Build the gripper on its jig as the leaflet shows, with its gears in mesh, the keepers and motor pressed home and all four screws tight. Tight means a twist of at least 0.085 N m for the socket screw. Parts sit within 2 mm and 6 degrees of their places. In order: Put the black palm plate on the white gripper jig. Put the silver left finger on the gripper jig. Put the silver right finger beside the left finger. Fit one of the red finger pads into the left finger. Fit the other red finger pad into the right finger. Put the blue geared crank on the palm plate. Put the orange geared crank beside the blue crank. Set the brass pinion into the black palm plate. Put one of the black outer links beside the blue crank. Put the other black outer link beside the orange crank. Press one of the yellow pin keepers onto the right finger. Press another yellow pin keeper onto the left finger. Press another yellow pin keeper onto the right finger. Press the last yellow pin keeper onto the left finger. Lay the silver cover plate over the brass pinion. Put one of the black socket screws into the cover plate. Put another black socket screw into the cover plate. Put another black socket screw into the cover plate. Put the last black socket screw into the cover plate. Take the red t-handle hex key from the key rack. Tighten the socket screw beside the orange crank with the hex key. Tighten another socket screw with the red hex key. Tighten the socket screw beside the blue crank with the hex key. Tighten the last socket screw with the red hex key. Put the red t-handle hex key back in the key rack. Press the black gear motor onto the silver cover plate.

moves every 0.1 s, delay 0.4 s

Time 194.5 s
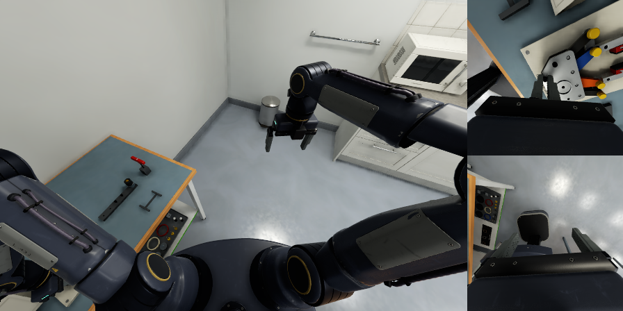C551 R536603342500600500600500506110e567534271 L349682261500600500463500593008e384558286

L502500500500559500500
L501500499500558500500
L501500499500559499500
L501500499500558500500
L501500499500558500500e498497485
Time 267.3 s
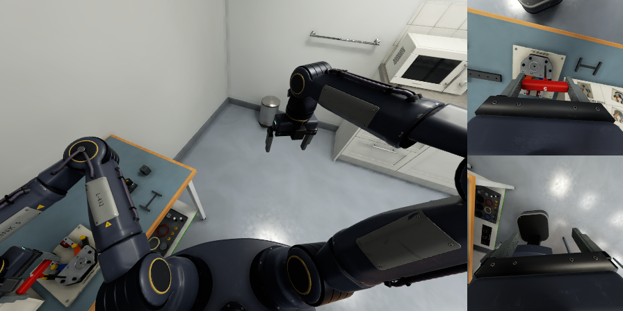C551 R536603342500600500600500506110e567534270 L349651261500600501476501403083e398587321

hold
hold
hold
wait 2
L501507500
L501515500
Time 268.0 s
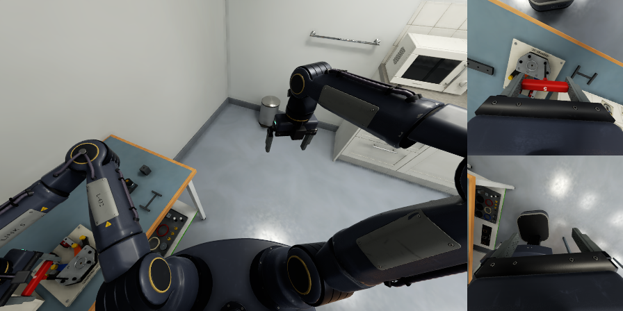C551 R536603342500600500600500506110e567534270 L349653261499600501485501401083e397589322

L501516499
L501511498
L501508499
L501506499e499507501
L501503499
hold
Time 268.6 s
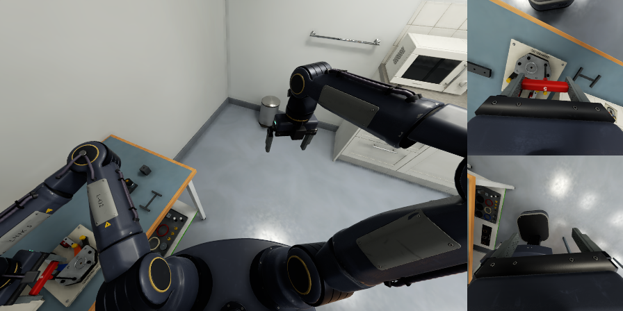C551 R536603342500600500600500506110e567534270 L350659261499600501485501401083e397591322

L500502499500499500500
hold
L500502499500500500500
L501501499500504500500
L501500499500525499500
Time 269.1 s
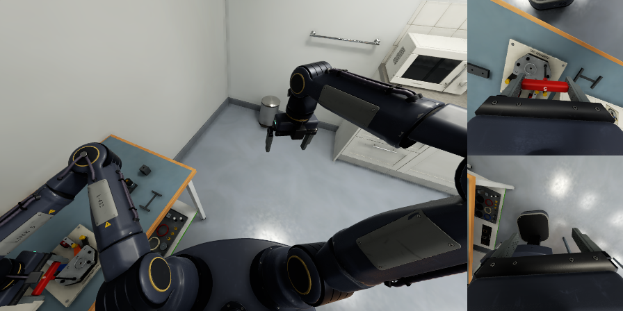C551 R536603342500600500600500506110e567534270 L349660261499600501486501401083e396592322

L501499499500547499500e500490497
L501499499500557499500
L501499499500559500500e501487496
L501499499500558500500
L501499499500559499500e501485494
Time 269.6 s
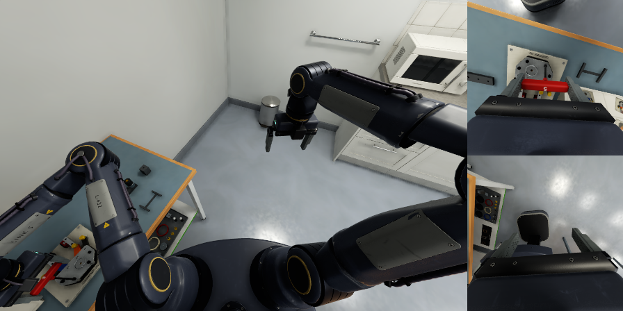C551 R536603342500600500600500506110e567534270 L349660261500600501452501413083e396590321

L500499499500559499500
L501499499501558500500e502483493
L501499499501559500500
L500499499500558500500e502482492
L500499500500559500500
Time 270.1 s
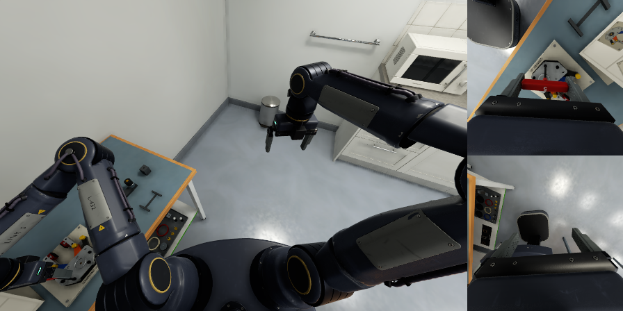C551 R536603342500600500600500506110e567534270 L349660261501600500400501504083e397581318

L500499500501560500500e502481489
L501499500501560500500
L501499500501560500500e502479485
L501499500501558500500
L501499500501559500500e502477481
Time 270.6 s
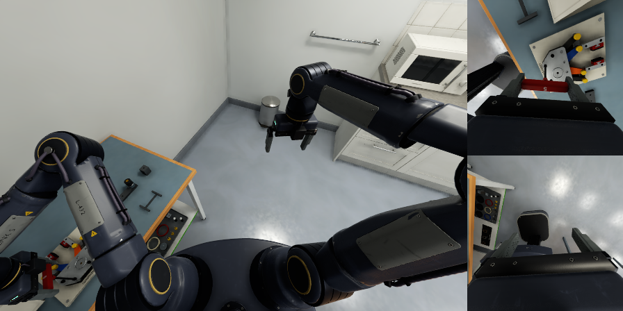C551 R536603342500600500600500506110e567534270 L349661261501600499448501586083e398574314

L501499500501560500500
L501499500501559499500e502477478
L501499500501559499500
L502499500501559500500e501479473
L502499499501559500500
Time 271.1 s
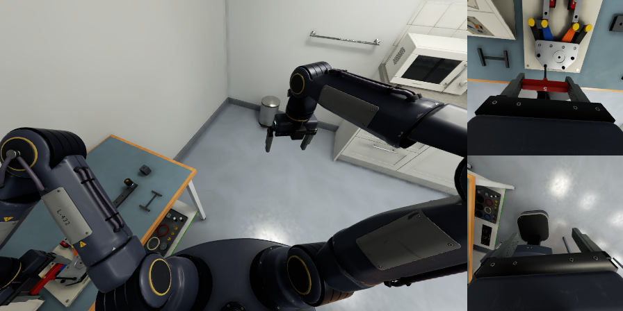C551 R536603342500600500600500506110e567534270 L349661261500600499563501578083e399559304

L502499499501559500500e500482471
L502499499501559499500
L502498499501555499500
L501496499500534500500
L501493499500508500500e504492487
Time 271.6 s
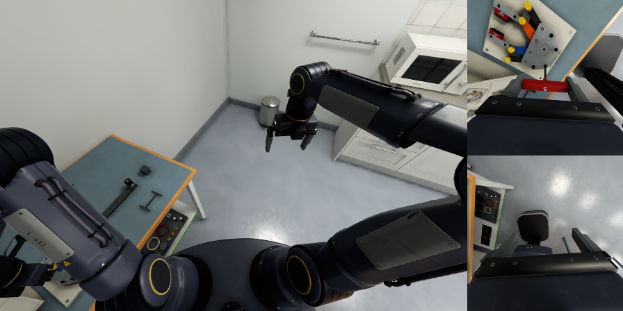C551 R536603342500600500600500506110e567534271 L349661261499600499597501478083e399549290

L501493499500477500500e504499503
L501496499500453500500e503507520
L500498500499443500500e501513529
L500499500499441500500e500517531
L500499499500442500500e499519531
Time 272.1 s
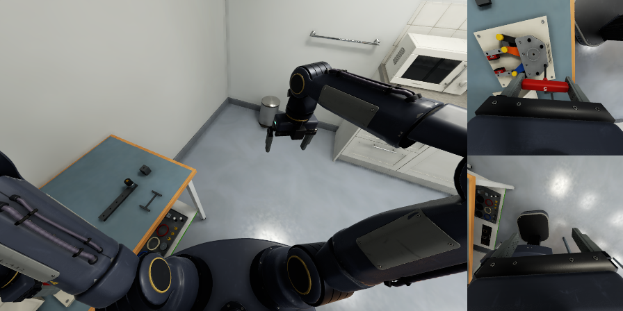C551 R536603342500600500600500506110e567534271 L349659261499600500583500444083e400544281

L500499498500441500500
L500499499500440500500e497522528
L500500499500441500500
L501500498500442500500e497523522
L501499498500440500500
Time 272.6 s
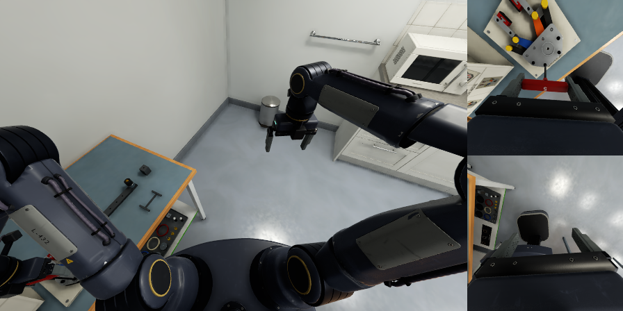C551 R536603342500600500600500506110e567534271 L349658261501600498588500548083e401553297

L501499499500441500500e497523519
L500499499500441500500
L500500498500441500500e496522515
L501499498500440500500
L502499499500441500500e498520512
